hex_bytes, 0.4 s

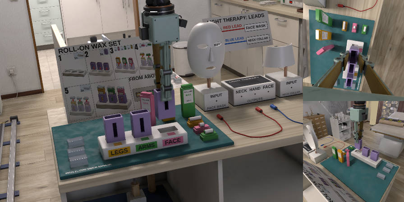R 2 427 1292, -2 100 2, 29 2 -96, 35. Camera 609, -3 33 94, 100 8 0

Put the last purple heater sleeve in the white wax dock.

824825972801813842DBA
